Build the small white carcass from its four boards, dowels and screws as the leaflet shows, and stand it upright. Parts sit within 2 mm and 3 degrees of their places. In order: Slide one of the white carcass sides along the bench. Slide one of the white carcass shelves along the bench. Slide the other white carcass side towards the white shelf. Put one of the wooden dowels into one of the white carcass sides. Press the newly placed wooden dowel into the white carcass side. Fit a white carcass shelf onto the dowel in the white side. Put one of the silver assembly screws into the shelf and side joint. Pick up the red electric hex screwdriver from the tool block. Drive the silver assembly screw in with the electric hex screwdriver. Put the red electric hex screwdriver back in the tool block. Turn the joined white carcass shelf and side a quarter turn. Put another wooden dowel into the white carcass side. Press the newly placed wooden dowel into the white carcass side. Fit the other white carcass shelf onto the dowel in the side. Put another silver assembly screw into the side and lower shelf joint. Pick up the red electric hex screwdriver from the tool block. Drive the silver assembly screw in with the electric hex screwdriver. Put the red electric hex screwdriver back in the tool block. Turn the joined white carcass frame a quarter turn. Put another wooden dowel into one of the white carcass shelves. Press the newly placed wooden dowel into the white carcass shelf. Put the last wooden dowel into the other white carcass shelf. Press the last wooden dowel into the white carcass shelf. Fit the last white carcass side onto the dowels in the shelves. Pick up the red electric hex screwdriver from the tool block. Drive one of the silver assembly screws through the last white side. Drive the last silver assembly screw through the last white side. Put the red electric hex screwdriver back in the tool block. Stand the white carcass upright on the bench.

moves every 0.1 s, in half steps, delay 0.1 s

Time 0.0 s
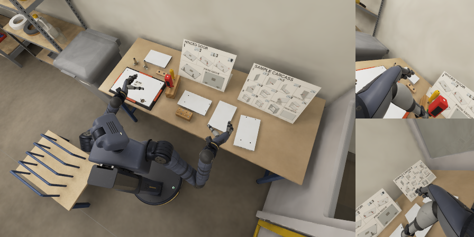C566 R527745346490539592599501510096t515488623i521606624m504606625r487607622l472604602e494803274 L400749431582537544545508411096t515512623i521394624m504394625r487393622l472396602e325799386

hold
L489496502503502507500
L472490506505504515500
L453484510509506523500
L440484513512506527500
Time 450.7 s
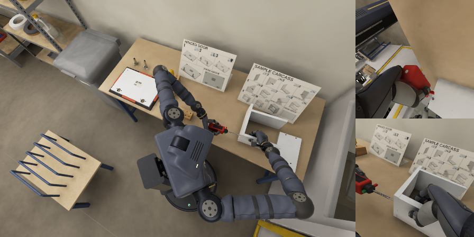C566 R581792339464591519532493595009t514532624i520556625m503555624r487554621l472552609e589703244 L532791355593517469535438570021t547469618i516427625m504439622r488435621l472433609e444721425

hold
hold
hold
hold
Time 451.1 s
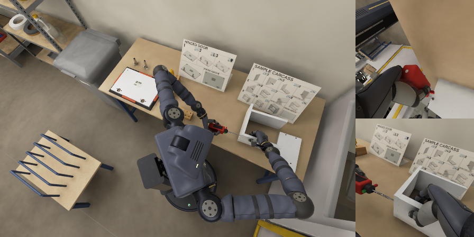C566 R581792339464591519532493595009t514532624i520556625m503555624r487554621l472552609e589703244 L532791355593518468536439570020t548469618i516427625m504439622r488435621l472433609e444721425

hold
L520504500
L523504499
hold
hold
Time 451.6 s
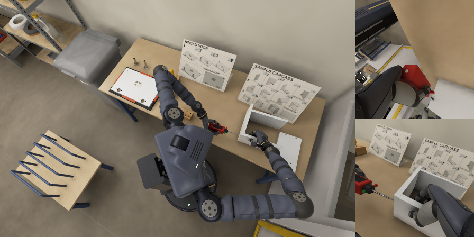C566 R581792339464591519532493595009t514532624i520556625m503555624r487554621l472552609e589703243 L532791355593518469535438570020t548469618i516427625m504439622r488435621l472433609e445721425

hold
hold
hold
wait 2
L512500503500500500500
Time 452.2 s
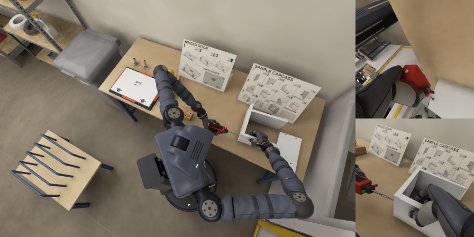C566 R581792339464591519532493594009t514532624i520556625m503555624r487554621l472552609e589703243 L532791355593518469535438570021t548469618i516427625m504439622r488435621l472433609e445721425

L501498504493500505500
L497500505491500504500
L497502505491500502500
L495500505491500502500
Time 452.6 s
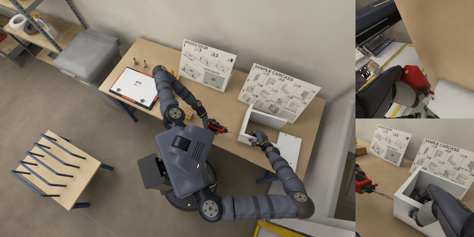C566 R581792339463591519532493595009t515532624i520556625m503555624r487554621l473552609e589702244 L532791356593519468537445575023t545470619i517427625m504438623r488435621l472433609e443721425

R482526500 L495500505491500504500
L492500507493500505500
R488524497 L488500508495502503500t483461483m501507497
R497518497498500500500 L477500509
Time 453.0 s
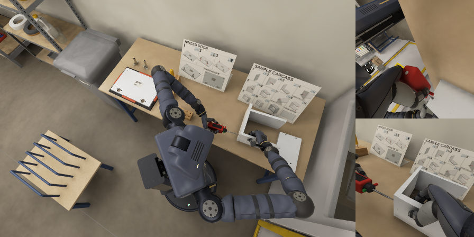C566 R580792339463591519531493595009t515532624i520557625m503555624r487554621l473552609e589702244 L530790357592519467538452579025t542471620i517426626m504436623r488435621l472433609e441720424

R505510497 L469502512
R511506498500502498500 L482502508
R515502499t505539482i499480491m501490496r501496498 L497500503t487461482
Rt501514496i500493498m500496499r500499499l500499500
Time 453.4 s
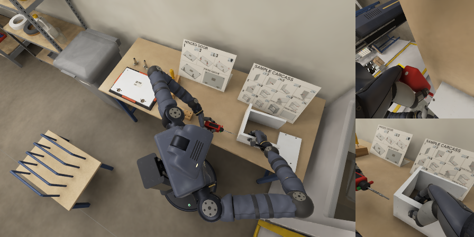C566 R580792339463591519531492595009t516532624i521557625m503555625r487554621l473552609e589702244 L525791359592519466539452579026t541472621i518425626m504435624r488435621l472433609e436719423

R509502498t499499500i498501500m500501500r500501500l500501500 Lt488461482i502531490
Rt497499499i496502499m500503499r500503500l499503500 L500500498498500500500
Rt498498499i499503499m500504499r500504500l500503500 Lt489461482
Rt499497499i499504500m500504500r500504500l500505500 L500500500
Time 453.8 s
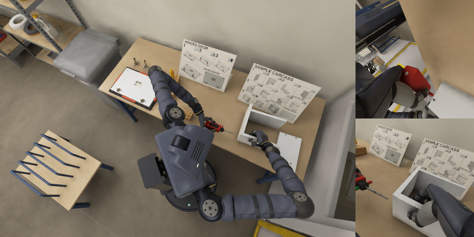C566 R581792339464591519532493595014t516529624i521559625m503557624r487556621l473554609e589702244 L526791359592519466539452579026t541472620i519425626m504435624r488435621l472433609e437719423

Rt499491500i499512501m500512501r500514500l499513500
Rt499484501i500519501m500518501r500518501l499523501 Lt490461482
Rt499488501m501516500l499517501
Rt500494500m501510500r500511500l500514500
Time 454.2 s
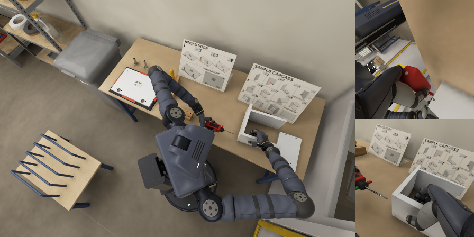C566 R582792339464591519532492595042t515517624i520574626m503573625r487572622l472573610e589702243 L526791359592519466539453579026t542471620i519425626m504435623r488435621l472433609e437719423

L500500500500500502500
Rt500501500 Lt491461482
hold
hold
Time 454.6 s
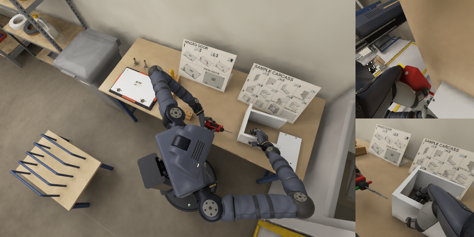C566 R582792339464591519532492595050t515514624i521579626m504579625r487580621l472582610e589702243 L526791359592519466539453579025t544471620i519426626m505436623r488435621l472433609e437719423

hold
hold
L497498497
hold
hold
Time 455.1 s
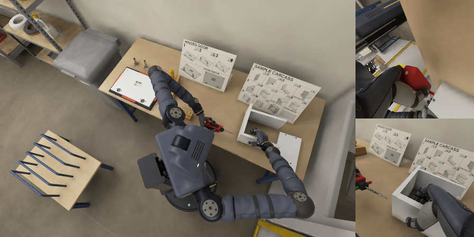C566 R582792339464591519532493595049t515515624i521579626m504579625r487580621l472582610e589702244 L526791359592519466539453579025t544471620i519426626m505436623r488435621l472433609e437719423

hold
R502492498 L476496517506506501500
R507482497 L451492538513514507500
R507474495 L437486554520518513500
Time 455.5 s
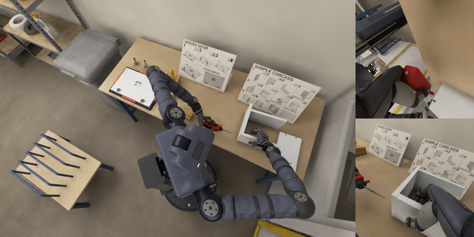C566 R582791339464591519532493595049t515515624i521579626m504579625r487580621l472582610e589702243 L522790362591521463542451576025t544471620i519426626m505436623r488435621l472433609e434717422

R507470495 L431484565523518515500
R509462496 L432480569525518518500
R509452496 L437476572524518520500
R505446497 L441474573524516522500
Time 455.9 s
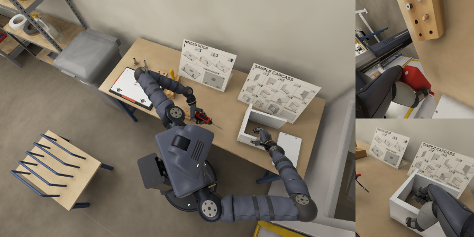C566 R584783338464591519532492595049t515515624i521579626m504579625r487580621l472582610e588697241 L507787375581539456558446560025t544471620i519426626m505436623r488435621l472433609e419709414

R500448498 L443470572523514524500
R500466500 L445466572523514524500
L447464572524514522500e482484480
L450462571524516522500e482488482
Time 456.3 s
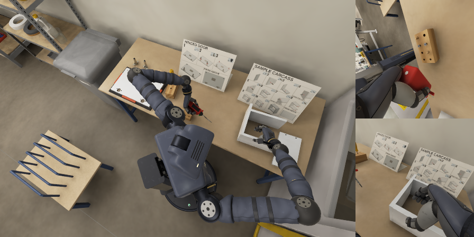C566 R584774338464591520532492594049t515515624i521579626m504579625r487580621l472582610e586689240 L493781391568559456574448543025t544471620i519426626m505436623r488435621l472433609e412702408

L452460569526516522500
L452458567526516522500
L452458567524516522500
L453460565524516520500
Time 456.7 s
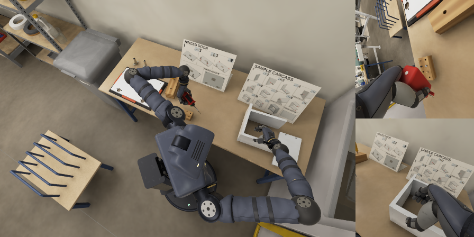C566 R584774338464591519532492595049t515515624i521579626m504579625r487580621l472582610e586690240 L482773406551577462586455524025t544471620i519426626m505436623r488435621l472433609e410699404

L455460564525518518500
L454462560525518518500
L455464558527518516500e490490488
L455468554528520514500
